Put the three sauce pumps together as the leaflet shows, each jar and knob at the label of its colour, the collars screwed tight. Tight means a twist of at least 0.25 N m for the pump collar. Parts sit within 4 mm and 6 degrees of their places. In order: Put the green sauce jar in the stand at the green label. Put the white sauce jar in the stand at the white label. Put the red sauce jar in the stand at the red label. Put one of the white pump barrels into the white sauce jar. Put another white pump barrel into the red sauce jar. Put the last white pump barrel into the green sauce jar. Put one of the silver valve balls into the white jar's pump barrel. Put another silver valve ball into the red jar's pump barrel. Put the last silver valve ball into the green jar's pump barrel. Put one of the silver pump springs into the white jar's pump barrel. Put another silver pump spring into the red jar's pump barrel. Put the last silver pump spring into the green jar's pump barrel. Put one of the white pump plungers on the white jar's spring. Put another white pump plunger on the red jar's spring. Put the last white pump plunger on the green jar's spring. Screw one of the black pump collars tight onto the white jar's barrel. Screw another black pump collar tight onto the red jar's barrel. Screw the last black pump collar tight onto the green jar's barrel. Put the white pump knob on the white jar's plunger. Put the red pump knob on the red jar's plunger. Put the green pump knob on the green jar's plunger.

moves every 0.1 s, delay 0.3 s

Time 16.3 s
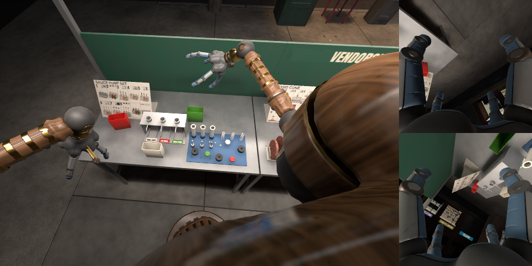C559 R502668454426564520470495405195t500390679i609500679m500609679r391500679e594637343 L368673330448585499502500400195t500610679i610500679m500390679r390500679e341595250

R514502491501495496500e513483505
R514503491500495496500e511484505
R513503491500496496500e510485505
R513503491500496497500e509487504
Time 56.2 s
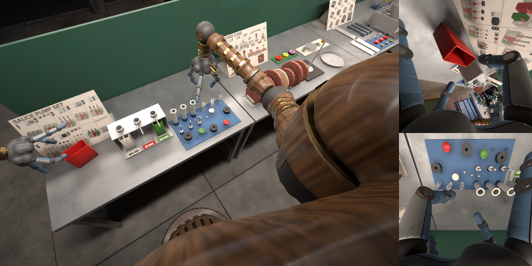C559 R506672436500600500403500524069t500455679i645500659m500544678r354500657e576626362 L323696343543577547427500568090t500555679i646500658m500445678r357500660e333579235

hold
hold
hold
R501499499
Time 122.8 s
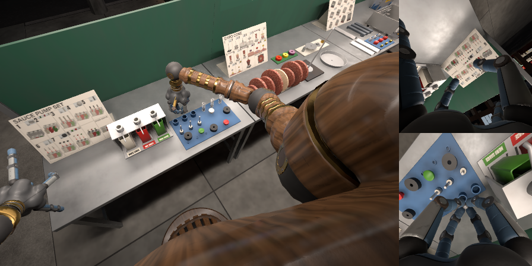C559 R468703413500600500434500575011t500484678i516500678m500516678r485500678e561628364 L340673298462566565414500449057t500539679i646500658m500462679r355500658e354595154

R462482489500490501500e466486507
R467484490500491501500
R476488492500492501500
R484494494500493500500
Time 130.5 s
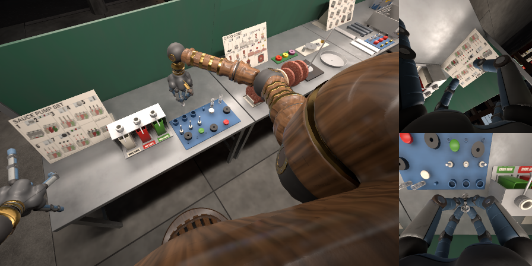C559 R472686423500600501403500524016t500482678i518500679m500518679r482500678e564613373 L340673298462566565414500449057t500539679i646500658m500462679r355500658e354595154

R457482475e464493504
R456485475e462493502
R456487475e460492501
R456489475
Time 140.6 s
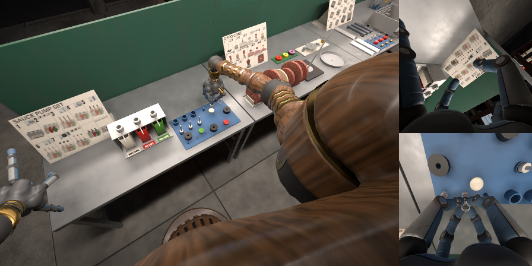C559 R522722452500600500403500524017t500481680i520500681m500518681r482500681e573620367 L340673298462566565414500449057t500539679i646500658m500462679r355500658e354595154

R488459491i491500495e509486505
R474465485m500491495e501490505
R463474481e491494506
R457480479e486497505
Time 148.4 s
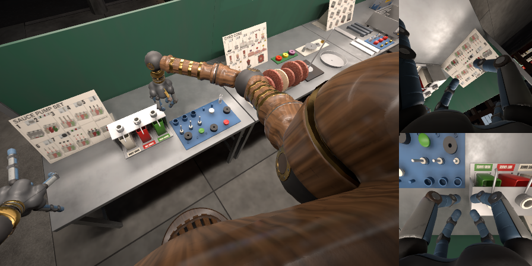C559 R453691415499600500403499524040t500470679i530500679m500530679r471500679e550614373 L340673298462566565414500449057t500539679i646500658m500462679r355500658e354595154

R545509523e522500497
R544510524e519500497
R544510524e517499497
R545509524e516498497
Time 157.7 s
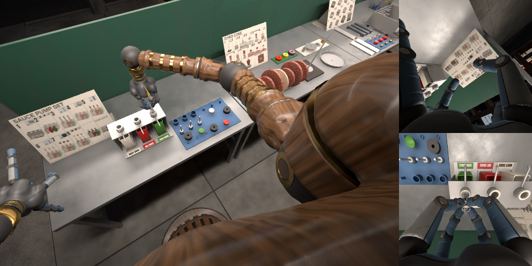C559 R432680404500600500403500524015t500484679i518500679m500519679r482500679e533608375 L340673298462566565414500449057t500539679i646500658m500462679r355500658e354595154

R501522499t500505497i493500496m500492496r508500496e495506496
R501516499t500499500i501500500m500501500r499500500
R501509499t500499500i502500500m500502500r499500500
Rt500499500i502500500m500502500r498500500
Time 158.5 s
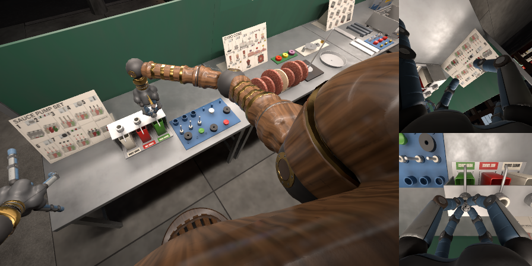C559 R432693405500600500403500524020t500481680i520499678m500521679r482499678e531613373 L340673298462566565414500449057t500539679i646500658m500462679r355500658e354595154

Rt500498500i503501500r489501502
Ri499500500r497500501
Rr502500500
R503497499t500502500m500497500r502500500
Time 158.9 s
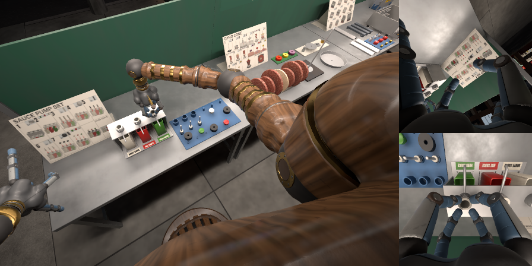C559 R432694405500600500403500524032t500474678i528500679m500525679r473500678e531614372 L340673298462566565414500449057t500539679i646500658m500462679r355500658e354595154

R507489498t500503500i496500500r505500500
R513482497t500502500i497500499m500497499r503500499
R526489494t500507497i489500495m500489495r511500495
R539502492t500501500i499500500m500499500r501500500
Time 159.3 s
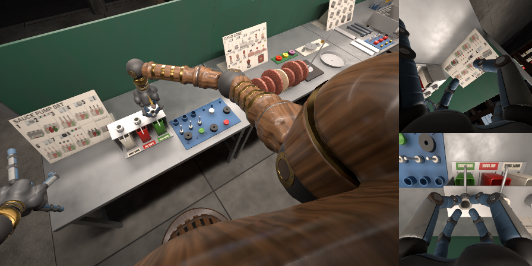C559 R433693404500600500403500524030t500475679i526500679m500525679r473500679e532614372 L340673298462566565414500449057t500539679i646500658m500462679r355500658e354595154

R543514491t500504498i495500498m500494497r506500498e539513495
R543520491t500497502i503500503m500505503r497500503e537513493
R541524492m500504502e534515490
R539525492i503500502e532515488
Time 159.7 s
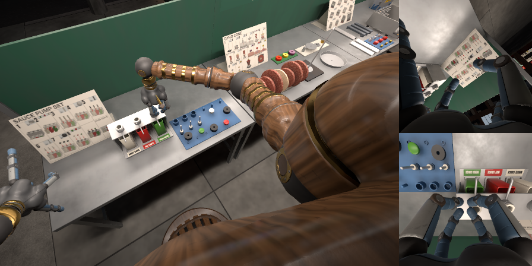C559 R445691402500600500403500524019t500479678i520500677m500519677r479500677e544616372 L340673298462566565414500449057t500539679i646500658m500462679r355500658e355595154

R537526492e529514487
R533526493
R522525495
R512522498
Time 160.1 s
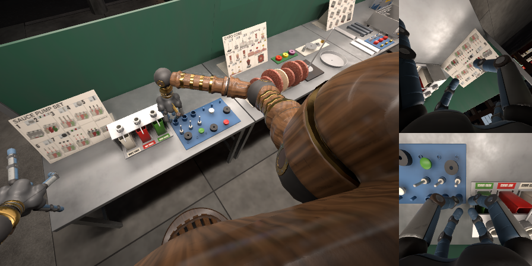C559 R463701398500600500403500524025t500477679i522500679m500522679r477500679e561622368 L340673298462566565414500449057t500539679i646500658m500462679r355500658e354595154

R505513499
R502504499
hold
R502499499
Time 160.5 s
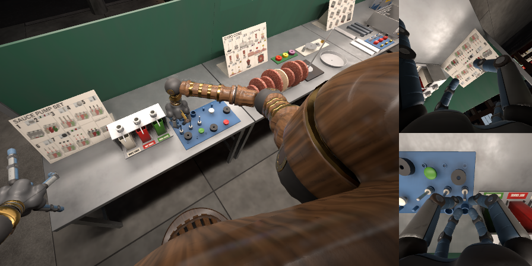C559 R470711397500600500403500524025t500477679i522500679m500522679r477500679e568628363 L340673298462566565414500449057t500539679i646500658m500462679r355500658e354595154

hold
hold
R502506500
R503514500t500503500i497500500m500497500r503500500
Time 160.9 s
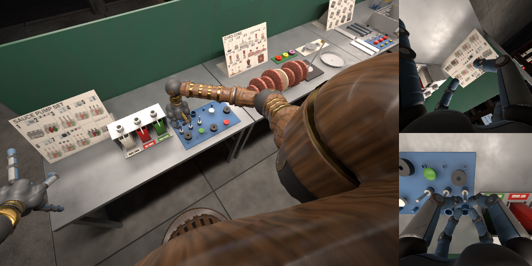C559 R471713397500600500403500524025t500477679i522500679m500522679r477500679e569628363 L340673298462566565414500449057t500539679i646500658m500462679r355500658e354595154

R503518499t500505500i495500500m500495500r505500500
R501517499t500506500i495500500m500495500r506500500
R501510499t500506500i494500500m500494500r506500500
Rt500506500i494500500m500494500r506500500
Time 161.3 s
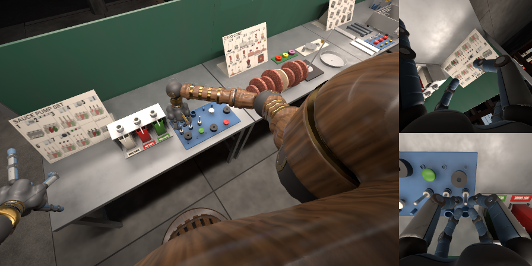C559 R471717397500600500403500524023t500479679i521500679m500521679r478500679e568630362 L340673298462566565414500449057t500539679i646500658m500462679r355500658e354595154

Rt500506500i494500500m500494500r506500500
R501499499t500506499i494500499m500494499r506500499
Rt500501499i494500499m500498499r507500499
Rt500503498i495500497m500495497r505500497
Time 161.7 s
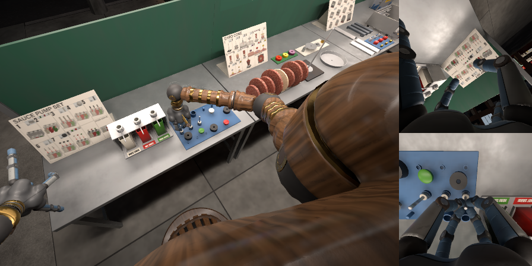C559 R471721397500600500403500524009t500486679i515500679m500515679r485500680e568632360 L340673298462566565414500449057t500539679i646500658m500462679r355500658e354595154

Rt500507496i491500494m500490494r509500494
Rt500510495i487500492m500486493r513500492
R501500500m500486492r513500492
Re498497502
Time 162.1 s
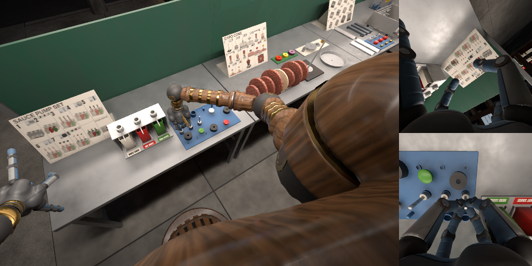C559 R471721396500600500403500524006t500487679i513500680m500514680r487500680e568632360 L340673298462566565414500449057t500539679i646500658m500462679r355500658e354595154

hold
Rm500487493
hold
hold
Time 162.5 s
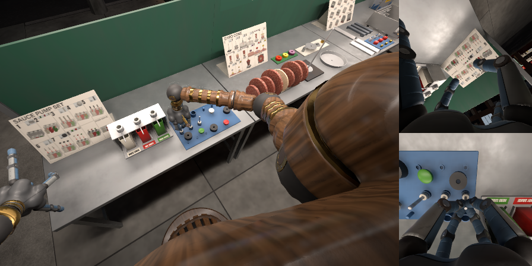C559 R471721397500600500403500524004t500489679i512500679m500513679r488500679e567631361 L340674298462566565414500449057t500539679i646500658m500462679r355500658e354595154

R501487500
R501473500
R498461499
R493454497e498483513
R486453495e491480516
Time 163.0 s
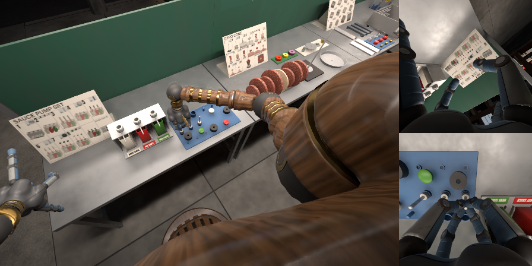C559 R471719397500600500403500524004t500489679i512500679m500513679r488500679e568631361 L340674298462566565414500449057t500539679i646500658m500462679r355500658e354595154

R480455494e484482515
R474457493500500500500e477484514
R469460492e470484514
R465464490e465483514
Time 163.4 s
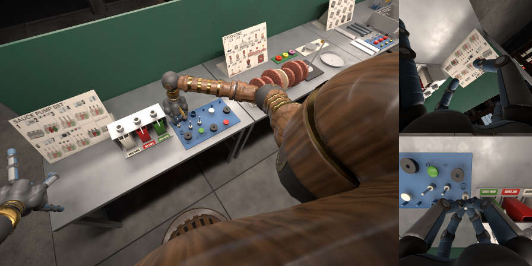C559 R467700396500600500403500524004t500489679i512500679m500513679r488500679e568624366 L340673298462566565414500449057t500539679i646500658m500462679r355500658e354595154

R462467491e462483512
R459472491e458484509
R457477491e455485507
R455483490e453487503
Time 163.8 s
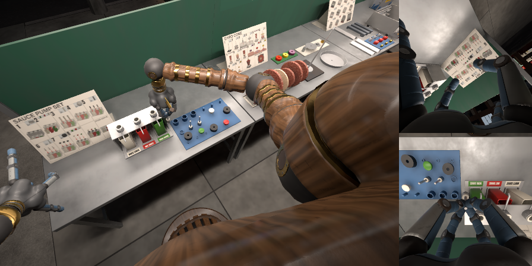C559 R456684393500600501403500524004t500489679i512500679m500513679r488500679e556616372 L340673298462566565414500449057t500539679i646500658m500462679r355500658e354595154

R454487490e452488500
R453491489e452489497
R453493489e452490494
R453496490e451489491
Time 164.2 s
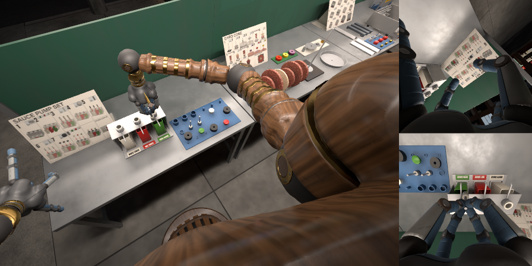C559 R434672388500600500403500524004t500489679i512500679m500513679r488500679e537610375 L340673298462566565414500449057t500539679i646500658m500462679r355500658e354595154

R454500490e451490488
R454501489e451490485
R456501489e453490483
R468507492
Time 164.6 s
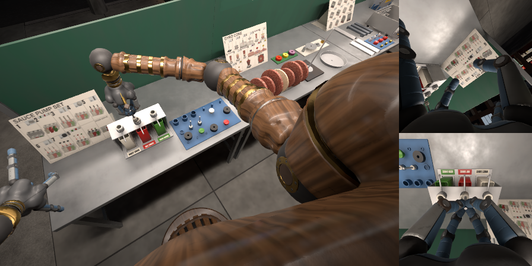C559 R412669383501600500403501524004t500489679i512500679m501513679r488500679e516604372 L340673298462566565414500449057t500539679i646500658m500462679r355500658e355595154

R481513495
R493512498
R500506500
hold
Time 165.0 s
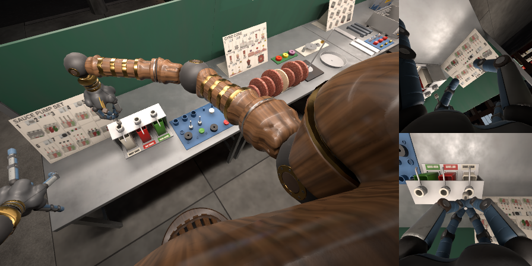C559 R394670379501600500403501524004t500489679i512500679m501513679r488500679e497600366 L341674298462566565414500449057t500539679i646500658m500462679r355500658e355595154

R502500500
hold
hold
hold
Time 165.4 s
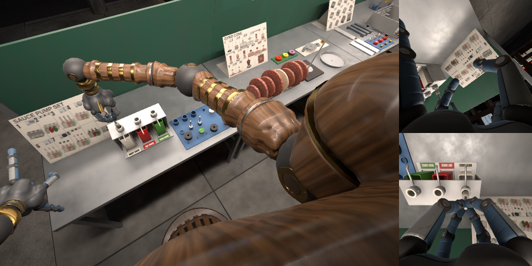C559 R390674378500600500403500524004t500489679i512500679m501513679r488500679e494602364 L341673298462566565414500449057t500539679i646500658m500462679r355500658e355595154

hold
R503499500
hold
hold
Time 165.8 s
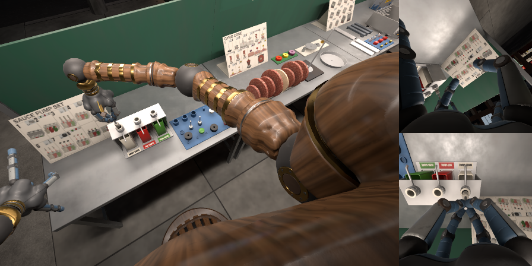C559 R390675379500600500403500524004t500489679i512500679m501513679r488500679e495602364 L341673298462566565414500449057t500539679i646500658m500462679r355500658e355595154

R503498499
Ri488501493m499487492r512501493
hold
hold
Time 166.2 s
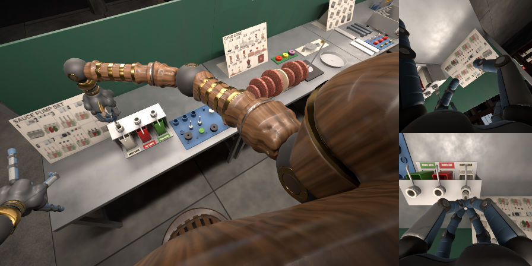C559 R390675379500600500403500524004t500489679i512500679m501513679r488500679e495602364 L341673298462566565414500449057t500539679i646500658m500462679r355500658e355595154

R501501499
R501503499
R502507499
R502510499
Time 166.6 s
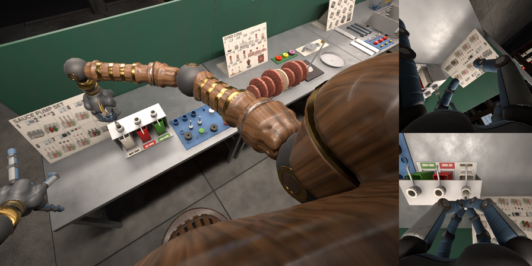C559 R391674379500600500403500524004t500489679i512500679m500513679r488500679e495602364 L341673298462566565414500449057t500539679i646500658m500462679r355500658e355595154

R501507500
R501501500
hold
hold
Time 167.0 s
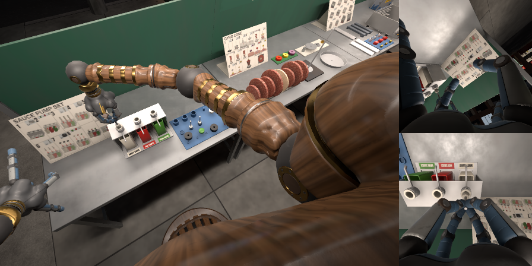C559 R391678378500600500403500524004t500489679i512500679m500513679r488500679e495604363 L341673298462566565414500449057t500539679i646500658m500462679r355500658e355595154

hold
hold
hold
R501499499
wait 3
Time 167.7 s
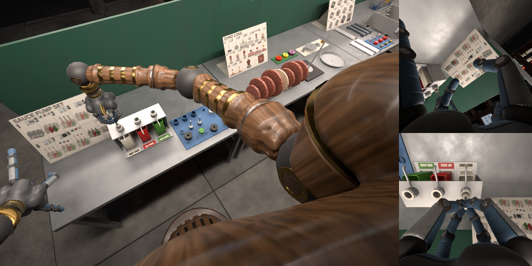C559 R391678379500600500403500524004t500489679i512500679m500513679r488500679e495604363 L341673298462566565414500449057t500539679i646500658m500462679r355500658e355595154

R502505499t500513492i481501488m499479487r519501488
R502511499i482501489m499481488r518501489
R502514499t500504498i494500497m500493497r506500497
R502513500t500499500i501500500m500501500r499500500
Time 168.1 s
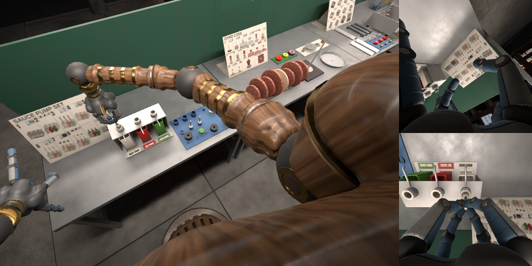C559 R390679379500600500403500524004t500489679i512500679m500513679r488500679e494604363 L341673298462566565414500449057t500539679i646500658m500462679r355500658e355595154

R502508500t500498500i502500500m500501500r498500500
Rt500498500i502500500m500502500r498500500
Rt500497500i502500500m500502500r498500500
Rt500494500i505500500m500506500r495500500
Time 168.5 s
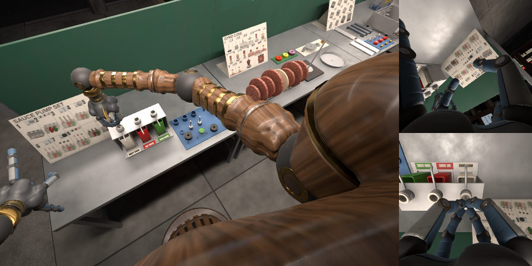C559 R391685379500600500403500524007t500488679i513500679m500514680r487500680e494606361 L341673298462566565414500449057t500539679i646500658m500462679r355500658e355595154

Rt500492500i507500500m500507500r493500500
hold
Ri504500500m500503500r496500500
R502497499
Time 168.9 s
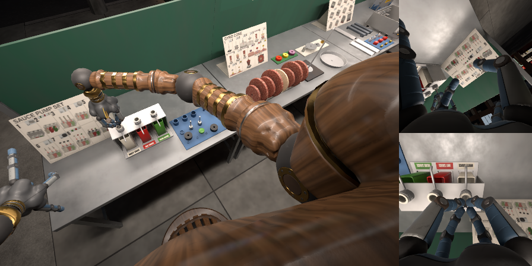C559 R391685379500600500403500524015t500483679i516500679m500518679r483500679e494607361 L341673298462566565414500449057t500539679i646500658m500462679r355500658e355595154

R503486500e497491503
R507476502t500499500i502500500m500501500r499500500e502488507
R523479506e518495513
R540488510i501500500e534504517
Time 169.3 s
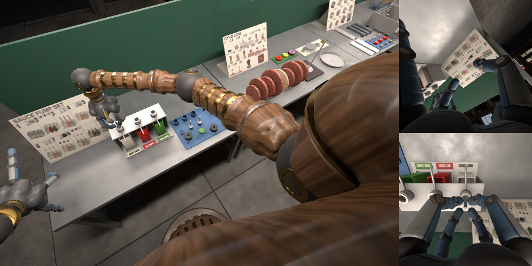C559 R391684378500600500403500524024t500478679i521500679m500522679r478500679e494607361 L341673298462566565414500449057t500539679i646500658m500462679r355500658e355595154

R548497513e541510515
R550504513e541511512
R550510513e541513508
R549513512499500499500e541514505
